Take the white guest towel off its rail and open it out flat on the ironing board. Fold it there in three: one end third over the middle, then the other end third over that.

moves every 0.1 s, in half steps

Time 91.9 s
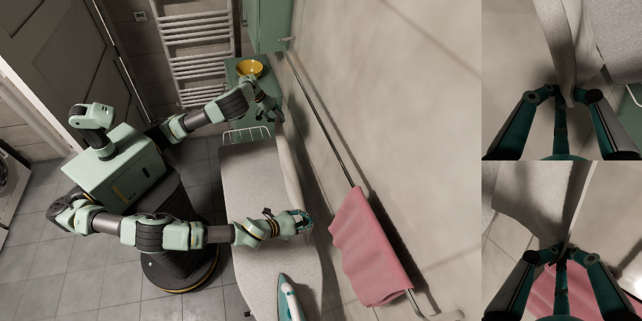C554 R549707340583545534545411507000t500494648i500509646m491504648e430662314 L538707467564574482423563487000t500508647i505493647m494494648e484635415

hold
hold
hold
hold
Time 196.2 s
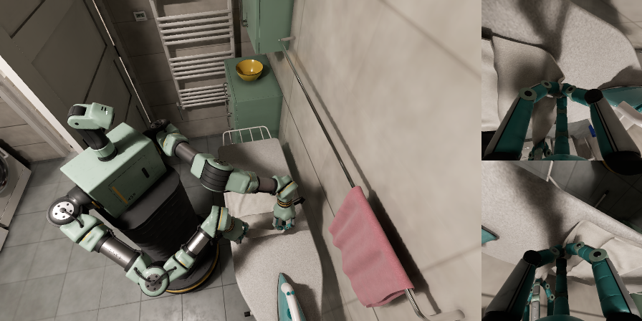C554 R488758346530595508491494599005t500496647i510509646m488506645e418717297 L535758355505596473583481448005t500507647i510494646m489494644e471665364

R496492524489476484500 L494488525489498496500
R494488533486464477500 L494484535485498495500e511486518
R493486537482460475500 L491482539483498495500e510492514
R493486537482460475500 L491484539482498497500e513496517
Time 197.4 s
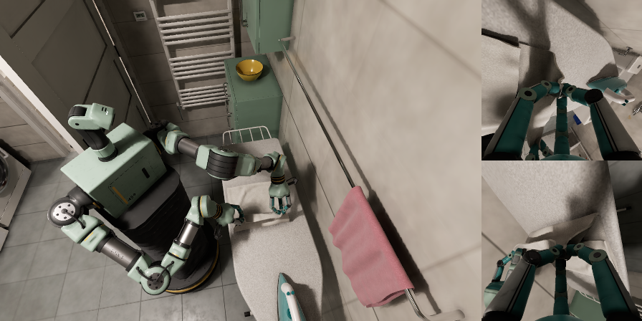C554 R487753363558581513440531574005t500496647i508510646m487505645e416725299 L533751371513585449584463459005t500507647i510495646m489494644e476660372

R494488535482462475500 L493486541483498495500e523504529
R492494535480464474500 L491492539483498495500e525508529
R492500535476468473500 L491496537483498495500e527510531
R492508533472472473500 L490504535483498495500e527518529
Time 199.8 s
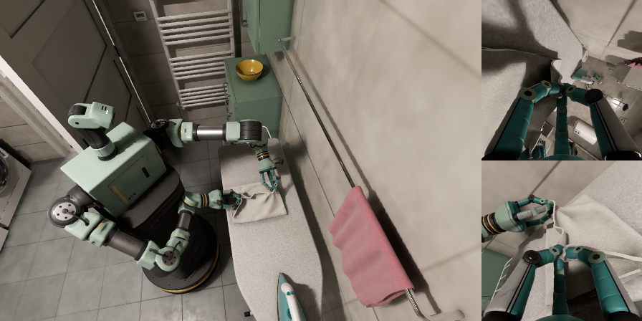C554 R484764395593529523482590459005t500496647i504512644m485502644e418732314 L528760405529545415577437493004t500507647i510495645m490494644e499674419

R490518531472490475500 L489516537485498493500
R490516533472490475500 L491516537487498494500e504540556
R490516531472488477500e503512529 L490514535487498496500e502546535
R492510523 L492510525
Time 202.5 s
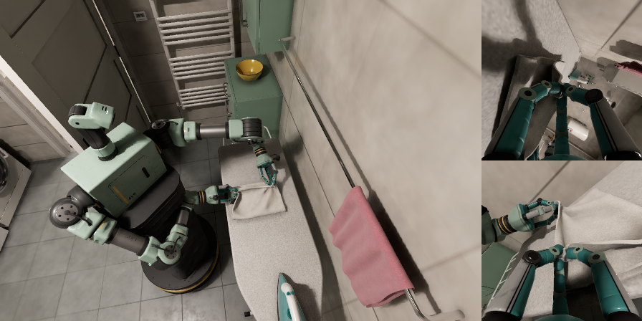C554 R480767405594521527491592461005t500496647i504512644m486502644e415740321 L527764415531538413579438501004t500507647i510495645m490494644e500682430

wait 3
Rt500523484i479479481m526491483 Lt500477484i472516478m523513482
Rt500507493i493486492m514498493 Lt500492492i486507490m510506492
Rt500488499i510497501m499506501 Lt500510498i505496499m495497500
Rt500482500i517501502m494510502 Lt500516500i511492502m489493503
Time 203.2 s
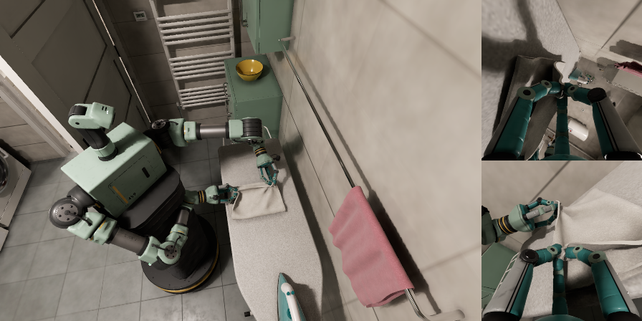C554 R480767405594521527491592461008t500491646i505510644m485502644e415741321 L527764415531538413579438501008t500511645i511495644m488494644e500682430

Rt500482500i518503503m493512503 Lt500517501i513491502m488492503
Rt500489500m494507502 Lt500510501m492495502
Rt500497500i504501501m498502501 Lt500502500i503498500m497498500
Rt500501500i499500500
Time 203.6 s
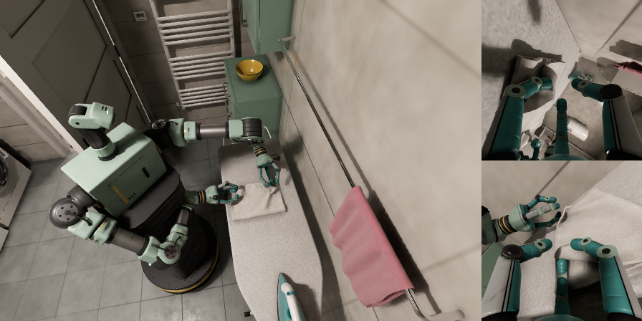C554 R480767405594521527491592461035t500474646i522512647m479513647e414741321 L527764415531538413579438501036t500526646i523487646m478487646e500682430

R492498499500496500500i499500500 L495496507502500502500m501500500
R482496497502492502500i499500500 L495496519507498505500
R467496494501484504500 L493494537514498511500
R453492492503476507500 L493490550520496516500
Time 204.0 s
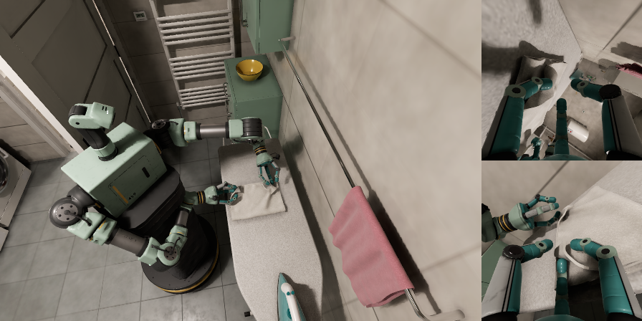C554 R478767405593522531491592462033t500475646i521512647m479513647e415740319 L526764418531541414580440500035t500525646i522487646m478487646e500681430

R446490486503470509500 L492486559525496519500
R442488484502466511500 L491484561529494519500
R443484478502466513500 L491482561531494520500
R443482476500466512500 L492480557531494520500
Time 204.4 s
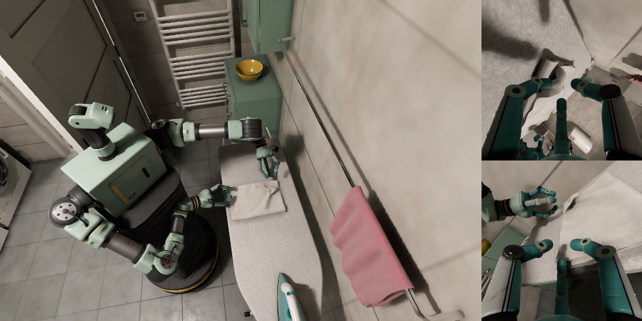C554 R469766403585526546493592461033t500475646i521512647m479513647e416733308 L525762428528557422586450494035t500525646i522487646m478487646e500678426

R448480474498470510500 L491478549529494517500
R457482478499474508500 L493480537524496514500
R468484484499480506500 L494484523519496509500
R481490491 L496490513
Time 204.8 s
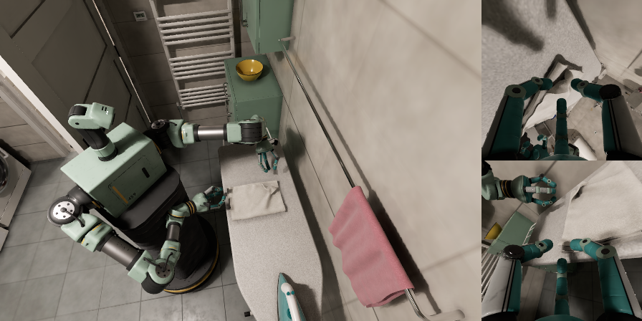C554 R462763400575530558494591460033t500475646i521512647m479513647e416724299 L525760435524569432591459490035t500525646i522487646m478487646e499676421

hold
hold
hold
hold
hold
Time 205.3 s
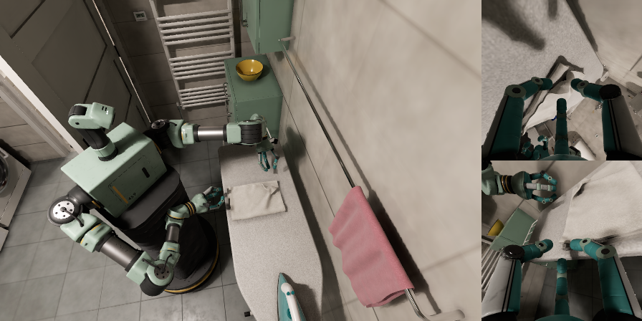C554 R461763399574531560494591459033t500475646i521512647m479513647e417722298 L525760436524571434591460490035t500525646i522487646m478487646e499676420

Le500492510
Le500476524
Le498462536
Le497458542
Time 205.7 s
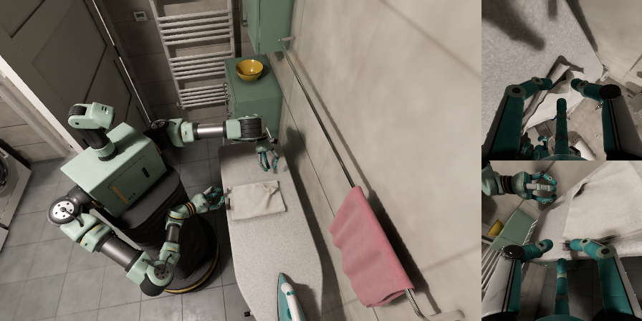C554 R461763399574531560494591460033t500475646i521512647m479513647e417722298 L525760436524571434591460490034t500525646i522487646m478487646e499672423

R496496499t500493501i506504500m494503500 L496494497502500500500t500507500i506496500m493497500e495462530
R493490495t500485501i513508500m487507500 L497488493508498501500t500516500i513492500m486492500e495474491
R490486486498498502500t500478500i520511500m480511500 L498482486516496503500t500522500i519489500m480489500e493484446
R488482478498496502500 L500474480524492504500t500520500i518490500m482489500e490490407
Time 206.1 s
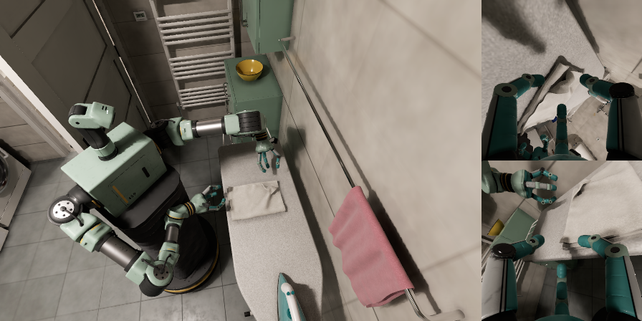C554 R460762399573532560494591459068t500457647i536521647m464521647e416721297 L525759435524574437591461489070t500544647i537479647m463479647e498666424

R485478471497496504500m491505499 L499470471530490505500i512493500m488493500e482490381
R483476469497494504500 L498468467535488506500e475494368
R481472468 L498470465537488507500
R479472470497494504500 L498472465537486507500
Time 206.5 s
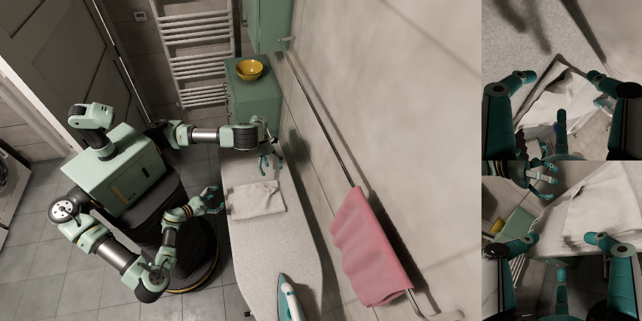C554 R458758393571534562494590458080t500452647i542524647m459524646e416715292 L525755430525585454593467488089t500552647i545474647m455474647e494664405

R479472470497494504500 L498478463537486507500
R481472468495494503500 L496486463537486507500
R481472468495494503500 L497492461539486507500
R481472468495494503500 L495496459539486507500
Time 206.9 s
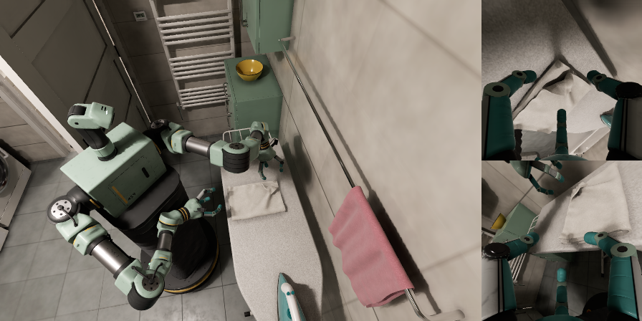C554 R455754388568537563493589455080t500452647i542524647m459524646e415708287 L525753425524594476596473489089t500553647i545474647m454474647e486668383

R481472468497494504500e493444470 L496498455540486505500e428544390
R481472468497494504500e489446468 L494502454538488505500
R481472468497494504500e487446469 L492506454538488505500
R479472468495494503500 L492510454537488507500
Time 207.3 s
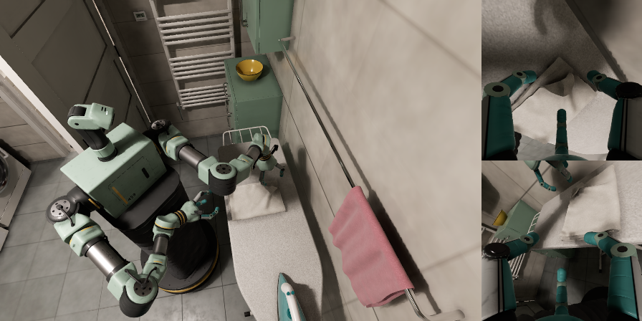C554 R452750383565539565493588454080t500452647i542524647m459524646e414700282 L524754418522598498597478491089t500553647i545474647m454474647e475675366

R481474468 L490514452537486507500
R481474470497494504500 L490518454537486507500e430552437
R483476473497496504500 L489520457535486506500
R486478477497496504500 L490518466530488505500e466468476
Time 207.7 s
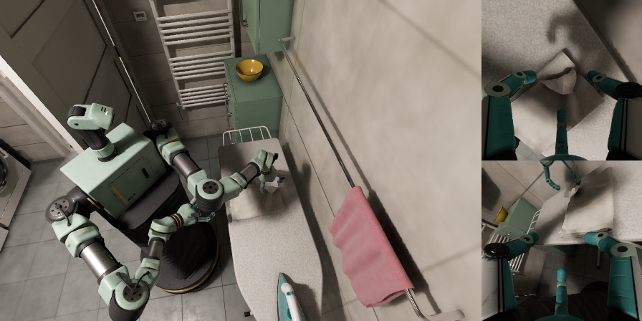C554 R449747378563542566493587452080t500452647i542524647m459524646e411692277 L523757411517597519599484495089t500553647i545474647m454474647e463684355

R489484484 L493514472522492502500e487440494
R494488491 L497504481e501434504
R494494497500498500500
L498498498
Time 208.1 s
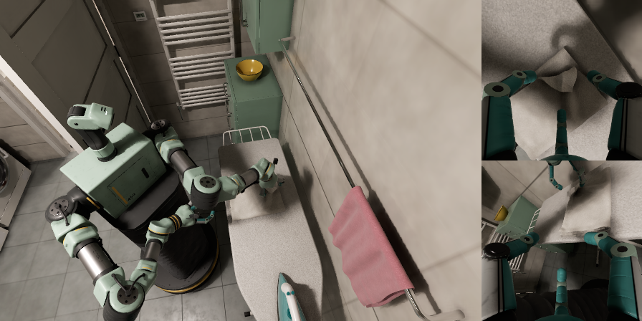C554 R448745376562542566492587451080t500452647i542524647m459524646e409689275 L522759409516595527599485496089t500553647i545474647m454474647e461676354

hold
R498498502
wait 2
L497498504
R497500504
